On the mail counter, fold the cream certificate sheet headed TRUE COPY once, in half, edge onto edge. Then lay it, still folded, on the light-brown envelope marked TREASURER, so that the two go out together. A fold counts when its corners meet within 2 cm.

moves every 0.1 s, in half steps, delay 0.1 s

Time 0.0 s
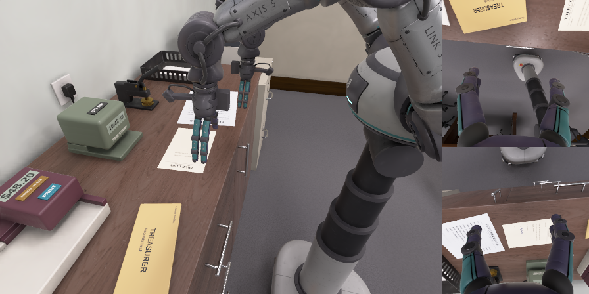C538 R515584415500600500475500403083t500450596i508549597m492549597e559509425 L491567341500600500525500597083t500550596i508451597m492451597e542504337

hold
R500504500 L500504500
R500518500e500518500 L500518500e500518500
R500534500e500536500 L500534500e500536500
R502546500e500546500 L502546500e500544500
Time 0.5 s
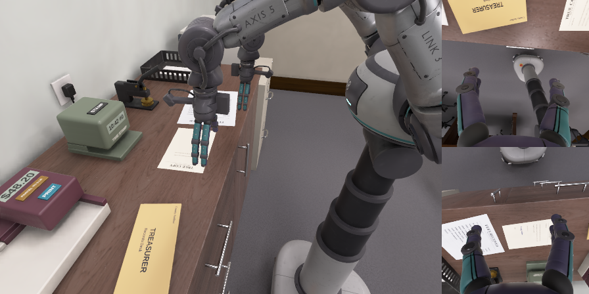C538 R515587415500600500475500403083t500450596i508549597m492549597e559511425 L491570341500600500525500597083t500550596i508451597m492451597e542505337

R500550500e498546500 L502550500e498544500
R500550500e496546500 L500548500e498544500
R500542500e500542500 L500542500e500542500
R502538500e502540500 L500540500e500542500
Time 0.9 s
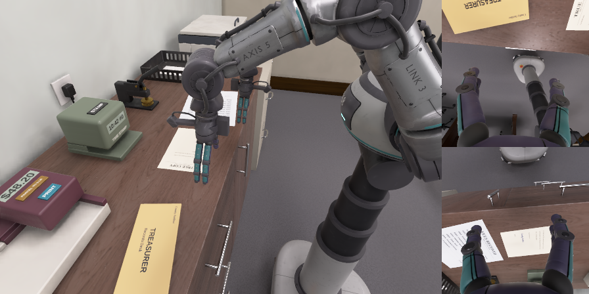C538 R515598415500600500475500403083t500450596i508549597m492549597e558521425 L491581342500600500525500597083t500550596i508451597m492451597e542515337

R502536500e502538500 L502536500e502540500
R500526500e506534500 L500526500e504536500
L500510500
hold
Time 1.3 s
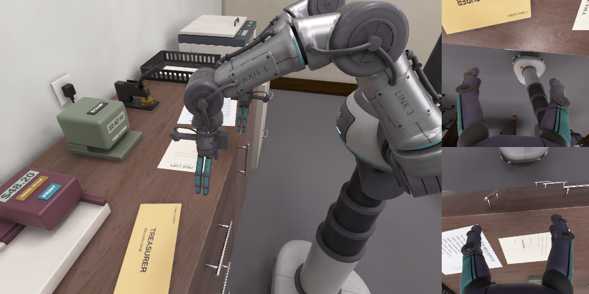C538 R515605415500600500475500403083t500450596i508549597m492549597e559529425 L491587342500600500525500597083t500550596i508451597m492451597e542523337

hold
hold
hold
R488502505490522501500 L484526493504488508500t500497500i500503500m500503500
R474502508482544499500 L467552488513474515500t500494500i500506500m500506500
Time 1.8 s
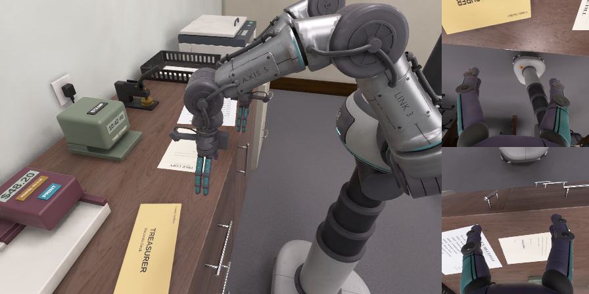C538 R515604415500600500475500403083t500450596i508549597m492549597e559529425 L491587342500600500525500597083t500550596i508451597m492451597e542524337

R469504510478552499500 L469562492523468523500t500491500i500509500m500509500
R469504512476552499500 L482560497534466528500t500490500i500510500m500510500
R471502512476552499500 L498554502538468532500t500490500i500511500m500511500
R471502510478552499500 L508548508542470532500t500492500i500511500m500511500
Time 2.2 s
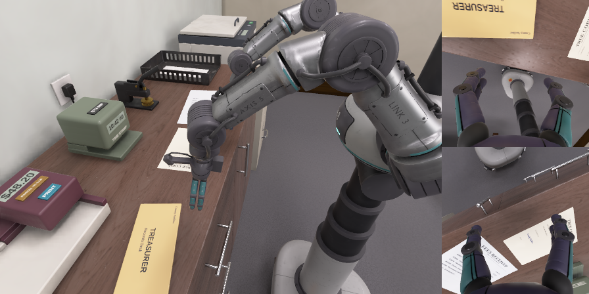C538 R509605417498599485443486419083t500450596i508549597m492549597e557534430 L485599340484598515505486599070t500541596i508460597m492460597e538526331

R469504510478552501500 L515542511542470532500t500494500i500511500m500511500
R469504510478552501500 L519540511542472530500t500495500i500511500m500511500
R471502510476552499500 L523538515544472529500t500494500i500506500m500506500
R471502510476552499500 L525536517544472529500t500493500i500505500m500505500
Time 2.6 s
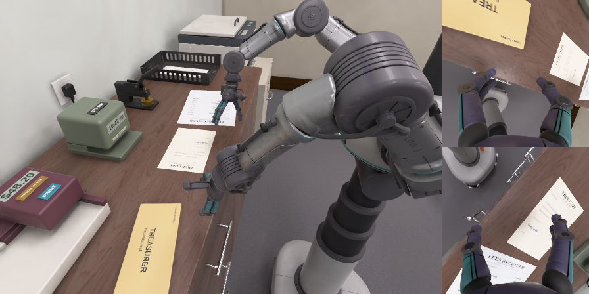C538 R502606419489595471417475450083t500450596i508549597m492549597e555538434 L487609343458583537491456589049t500533596i508472597m492472597e536530309

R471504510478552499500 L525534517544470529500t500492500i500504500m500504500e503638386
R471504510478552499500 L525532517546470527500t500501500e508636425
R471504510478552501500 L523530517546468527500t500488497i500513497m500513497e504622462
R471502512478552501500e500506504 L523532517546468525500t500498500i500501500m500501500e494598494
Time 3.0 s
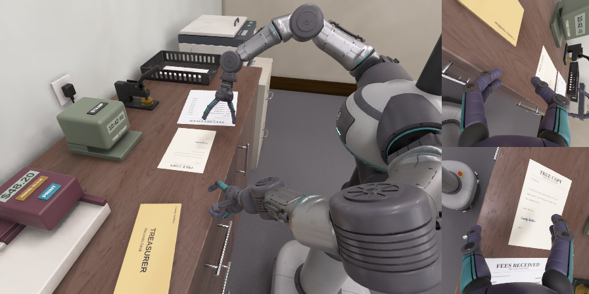C538 R495606421477589462405471490083t500450596i508549597m492549597e554542437 L493616347434557549486427567037t500526597i508478597m492478597e536558285

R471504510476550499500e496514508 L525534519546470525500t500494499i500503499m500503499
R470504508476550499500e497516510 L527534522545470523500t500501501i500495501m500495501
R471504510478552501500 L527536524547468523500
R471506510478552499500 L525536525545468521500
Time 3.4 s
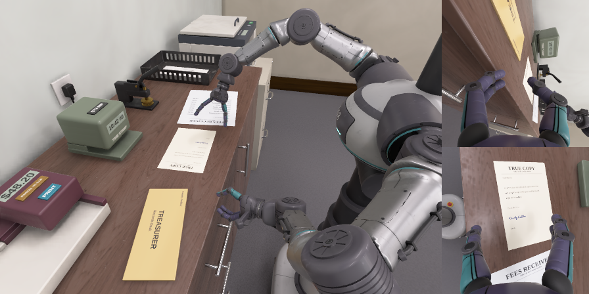C538 R488607423461582459409472531083t500450596i508549597m492549597e554545438 L497622351415528545489407536028t500521596i508482596m492482596e533577287

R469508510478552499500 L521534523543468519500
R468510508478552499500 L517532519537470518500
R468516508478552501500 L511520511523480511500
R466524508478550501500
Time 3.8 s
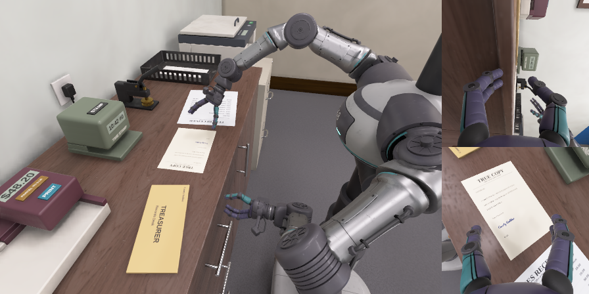C538 R481609425446576464428481567083t500450596i508549597m492549597e552548438 L502629355404502529498400504031t500522596i508479597m492479597e531595301

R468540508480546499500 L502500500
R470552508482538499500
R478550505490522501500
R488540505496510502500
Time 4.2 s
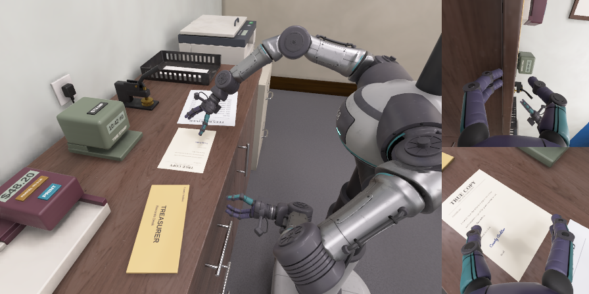C538 R474617427436572473455493589083t500450596i508549597m492549597e549556436 L502630356403500525500400500032t500522596i508479597m492479597e531597302

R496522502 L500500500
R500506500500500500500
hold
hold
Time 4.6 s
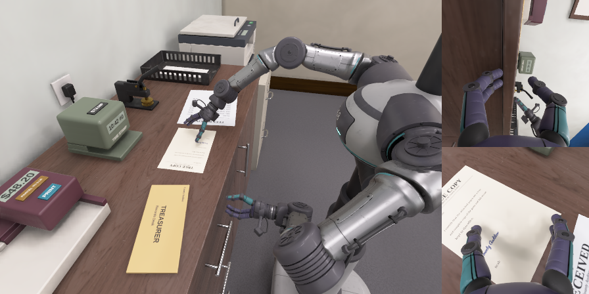C538 R473622427434571474459494591083t500450596i508549597m492549597e548561436 L502630356403500525500400500032t500522596i508479597m492479597e531597302

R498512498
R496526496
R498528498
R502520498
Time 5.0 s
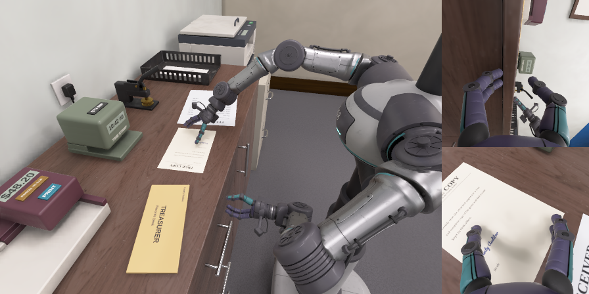C538 R472625427434571474459494591083t500450596i508549597m492549597e547564435 L502630356403500525500400500032t500522596i508479597m492479597e531597302

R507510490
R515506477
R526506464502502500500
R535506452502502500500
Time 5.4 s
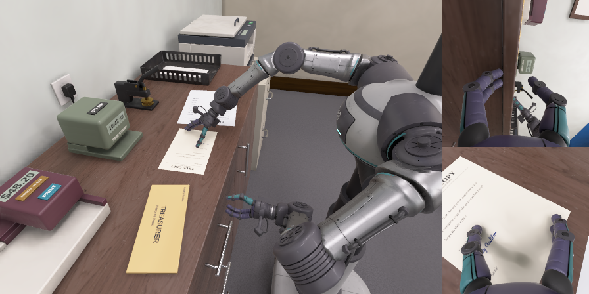C538 R474627425434570474459495591083t500451596i508549597m492550597e547565436 L502630356403500525500400500032t500522596i508479597m492479597e531597302

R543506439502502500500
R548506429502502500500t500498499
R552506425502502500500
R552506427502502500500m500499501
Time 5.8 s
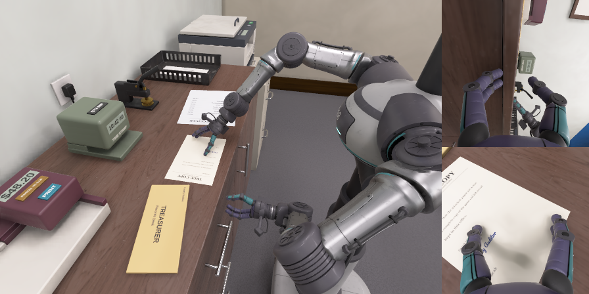C538 R482627413433570476461495592083t500451596i508549597m492550596e549560439 L502630356403500525500400500032t500522596i508479597m492479597e531597302

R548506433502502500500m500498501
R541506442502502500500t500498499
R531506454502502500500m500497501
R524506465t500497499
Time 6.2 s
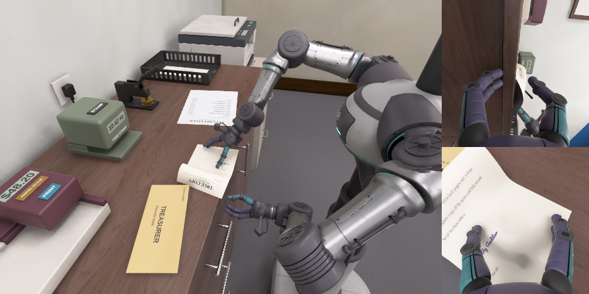C538 R491627400433570477463495593083t500451596i508549597m492551596e549560439 L502630356403500525500400500032t500522596i508479597m492479597e531597302

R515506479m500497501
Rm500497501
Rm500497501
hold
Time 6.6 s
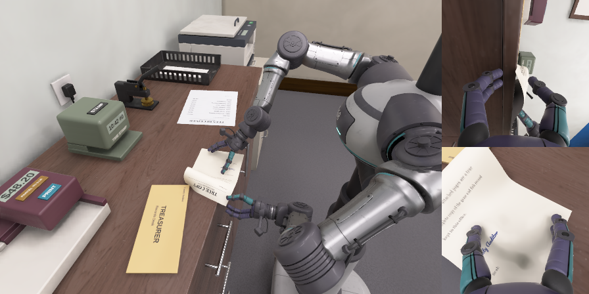C538 R494627395432570478464495593083t500450596i508549597m492550596e549560438 L502630356403500525500400500032t500522596i508479597m492479597e531597302

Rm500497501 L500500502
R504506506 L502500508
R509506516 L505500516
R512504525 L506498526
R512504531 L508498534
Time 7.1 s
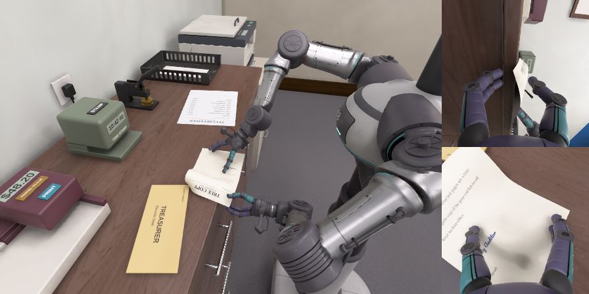C538 R495627397432570478463494593083t500448595i508549597m492548597e549560439 L503630358403500525500400500032t500522596i508479597m492479597e531598304

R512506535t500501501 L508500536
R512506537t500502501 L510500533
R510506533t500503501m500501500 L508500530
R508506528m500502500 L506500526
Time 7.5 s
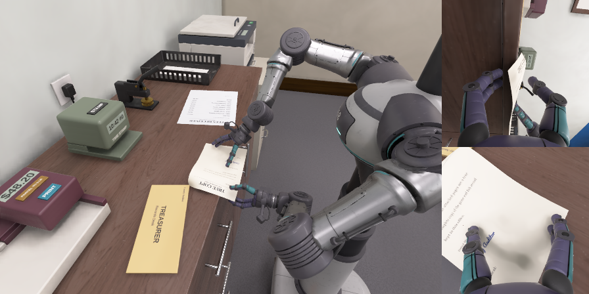C538 R497627404432570478463494593083t500447595i508549597m492547597e552559445 L505630365403500525500400500032t500522596i508479597m492479597e530600310

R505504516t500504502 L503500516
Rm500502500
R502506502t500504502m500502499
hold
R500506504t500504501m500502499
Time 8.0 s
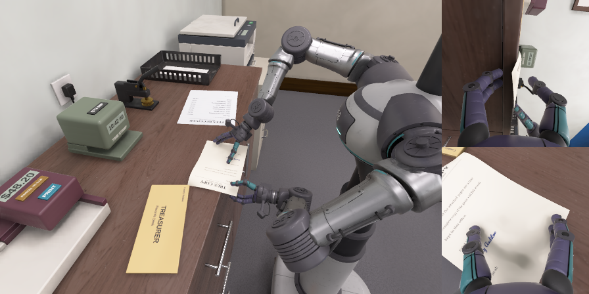C538 R498627407432570478464494593083t500449596i508549597m492548597e554559447 L505630368403500525500400500032t500522596i508479597m492479597e530601313

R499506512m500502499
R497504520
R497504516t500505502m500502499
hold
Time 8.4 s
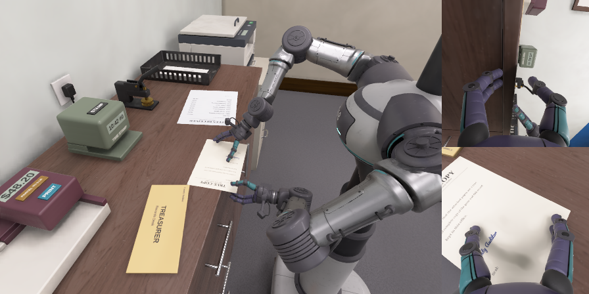C538 R498627409432570478464494593083t500449595i508549597m492549597e555559448 L505630368403500525500400500032t500522596i508479597m492479597e530601313

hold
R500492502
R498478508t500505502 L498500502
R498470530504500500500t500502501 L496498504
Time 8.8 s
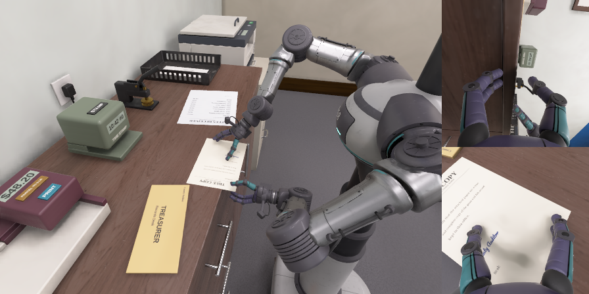C538 R498626409433570478464494593083t500452597i508549597m492550596e555558448 L505630368403500525500400500032t500522596i508479597m492479597e530601313

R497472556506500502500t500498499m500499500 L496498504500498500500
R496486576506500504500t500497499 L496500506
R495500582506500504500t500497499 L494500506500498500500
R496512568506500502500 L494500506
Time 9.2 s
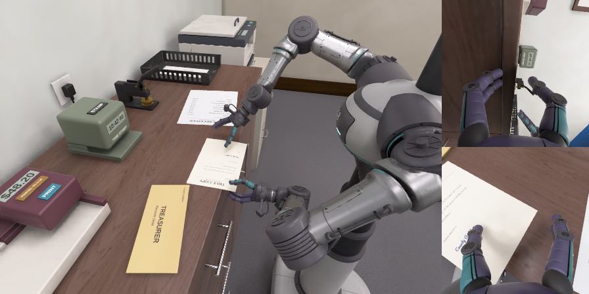C538 R497622422432570481464490593083t500451596i508549597m492549596e559553452 L504630369403500524500400500032t500522596i508479597m492479597e530601314

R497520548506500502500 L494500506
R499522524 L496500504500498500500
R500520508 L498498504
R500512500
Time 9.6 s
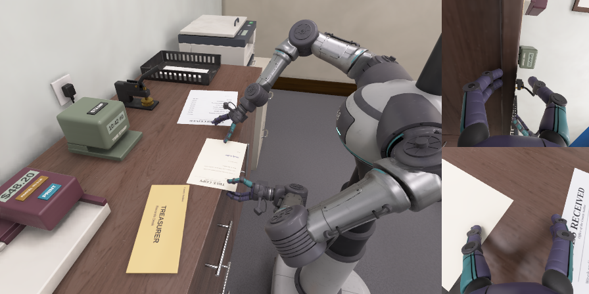C538 R497626431431570483464487592083t500450596i508549597m492549596e562557456 L503630370403500523500400500032t500522596i508479597m492479597e529601315

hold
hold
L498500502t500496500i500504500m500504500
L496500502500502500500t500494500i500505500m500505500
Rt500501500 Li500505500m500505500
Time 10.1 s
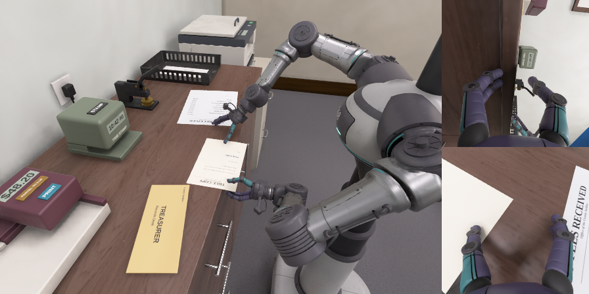C538 R496626431431570482464488592083t500450596i508549597m492549596e562558457 L503630371403500523500400500030t500521596i508479597m492479597e529601316

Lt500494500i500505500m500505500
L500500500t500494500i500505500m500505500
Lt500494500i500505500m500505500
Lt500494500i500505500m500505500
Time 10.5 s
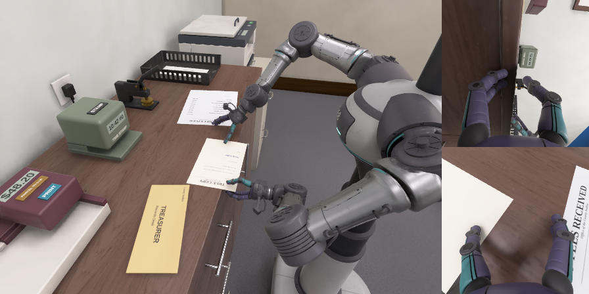C538 R497626431431570482464488592083t500450596i508549597m492549596e562558457 L503630371403500524500400500017t500514596i508486597m492486597e529601316

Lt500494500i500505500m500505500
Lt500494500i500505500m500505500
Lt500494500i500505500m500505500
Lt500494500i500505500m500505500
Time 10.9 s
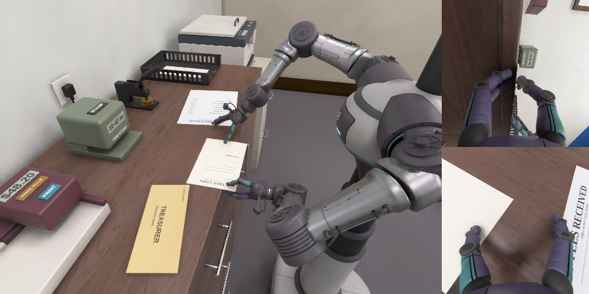C538 R497626431431570482464488592083t500450596i508549597m492549596e562558457 L503630371403500524500400500005t500507596i508491597m492491597e529601316

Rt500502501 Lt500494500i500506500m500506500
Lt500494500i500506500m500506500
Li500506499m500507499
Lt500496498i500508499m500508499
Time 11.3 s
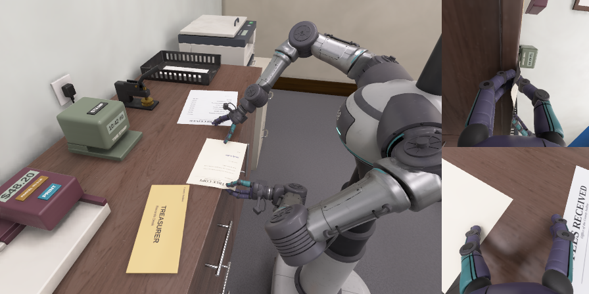C538 R497626431431570482464488592083t500450596i508549597m492549596e562558457 L503630371403500524500400500000t500504598i508495598m492494598e529601316

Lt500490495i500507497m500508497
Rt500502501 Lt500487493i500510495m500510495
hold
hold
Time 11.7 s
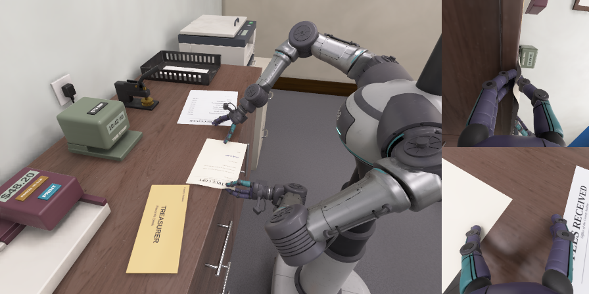C538 R497626431431570482464488592083t500450596i508549597m492549596e562558457 L503630371403500524500400500000t500504598i508496598m492497598e529601316

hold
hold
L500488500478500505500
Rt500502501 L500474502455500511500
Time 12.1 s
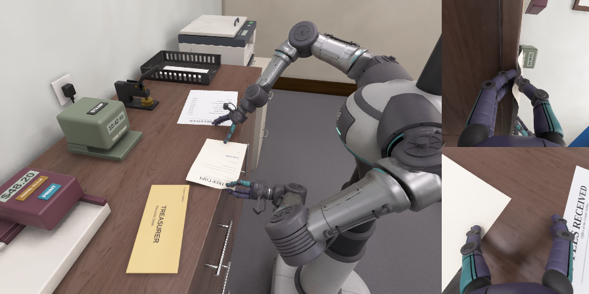C538 R497626431431570482464488592083t500450596i508549597m492549596e562558457 L503630371403500524500400502000t500504598i508496598m492497598e529601316

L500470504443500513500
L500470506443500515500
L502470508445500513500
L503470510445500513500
